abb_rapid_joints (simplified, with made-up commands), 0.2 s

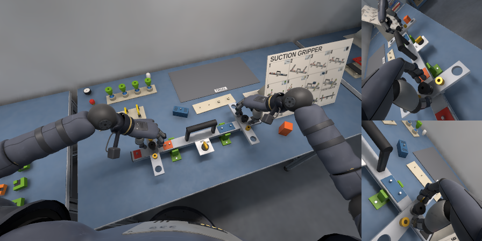R joints 24 39 -28 97 57 -66 -20, 537 -215 107, 0 -1 -100, 70 72 -1, 37, tips 15 20 124, 24 72 125, 6 73 125, -9 39 64, -21 39 59. L joints 25 55 -51 122 65 -55 -20, 377 141 110, -1 0 -100, -33 94 0, 37, tips 15 -21 124, 23 -73 126, 6 -73 125, -10 -40 65, -21 -39 59. Torso joints 811. Base. Head 6 57. Camera 120 7 689, 54 6 -84, 10 -99 0
T_ROB_R: MoveAbsJ [24.4,38.6,-27.9,97.4,56.9,-66.5,-20.3], v10, fine, tool0;
T_ROB_R: g_MoveTo 37.1;
T_ROB_R: Set_thumb [15.3,20.4,124.1];
T_ROB_R: Set_index [24.1,72.3,125.1];
T_ROB_R: Set_middle [6.0,72.7,125.2];
T_ROB_R: Set_ring [-9.3,39.2,64.3];
T_ROB_R: Set_little [-21.2,38.8,59.3];
T_ROB_L: MoveAbsJ [24.6,55.4,-50.9,122.5,64.7,-55.4,-19.7], v10, fine, tool0;
T_ROB_L: g_MoveTo 37.0;
T_ROB_L: Set_thumb [15.3,-20.7,124.4];
T_ROB_L: Set_index [23.2,-72.7,125.6];
T_ROB_L: Set_middle [6.4,-72.7,125.2];
T_ROB_L: Set_ring [-9.9,-39.9,65.0];
T_ROB_L: Set_little [-21.3,-39.0,58.9];
Set_torso [810.8];
Set_base [0.0,0.0,0.0];
Set_head [5.9,56.9];

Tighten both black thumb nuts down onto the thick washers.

T_ROB_R: MoveAbsJ [32.6,37.8,-31.8,85.6,75.5,-74.3,-52.5], v300, fine, tool0;
T_ROB_R: g_MoveTo 36.9;
T_ROB_R: Set_thumb [15.2,20.7,124.1];
T_ROB_R: Set_index [24.1,72.3,125.0];
T_ROB_R: Set_middle [6.0,72.4,125.2];
T_ROB_R: Set_ring [-10.3,40.1,64.9];
T_ROB_R: Set_little [-20.8,38.6,59.7];
T_ROB_L: MoveAbsJ [11.2,50.6,-41.5,130.0,36.6,-61.5,13.0], v300, fine, tool0;
T_ROB_L: g_MoveTo 37.1;
T_ROB_L: Set_thumb [15.7,-19.9,124.4];
T_ROB_L: Set_index [23.3,-72.4,125.7];
T_ROB_L: Set_ring [-9.9,-40.7,65.8];
T_ROB_L: Set_little [-21.3,-39.2,59.9];
Set_head [5.8,56.9];
